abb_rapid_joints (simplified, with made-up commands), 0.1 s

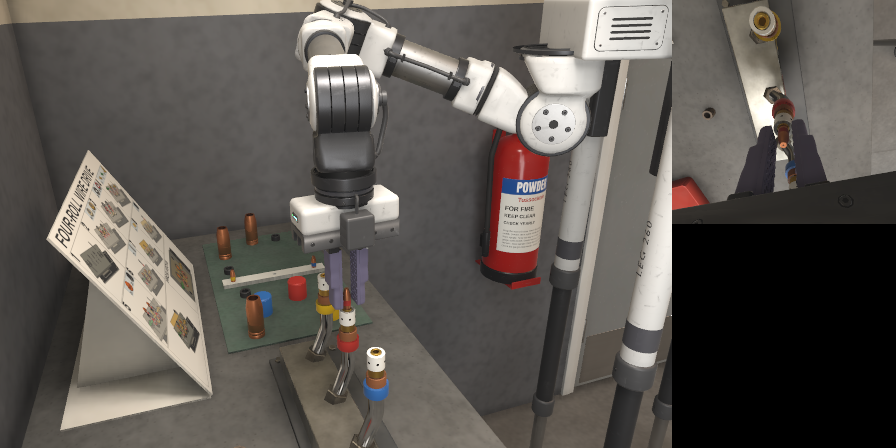R joints 12 112 -91 112 -70 81 164, 557 321 180, 0 -1 -100, -91 -41 0, 16. Torso joints 659. Base. Camera 534 868 494, 5 -92 -38, -100 -5 -3
MoveAbsJ [12.1,111.5,-91.1,112.1,-70.2,81.4,164.3], v10, fine, tool0;
g_MoveTo 16.2;
Set_torso [658.6];
Set_base [0.0,0.0,0.0];

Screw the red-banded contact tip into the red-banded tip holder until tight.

MoveAbsJ [12.2,110.3,-90.2,112.2,-71.1,82.6,153.2], v50, fine, tool0;
Set_base [0.0,0.1,0.0];
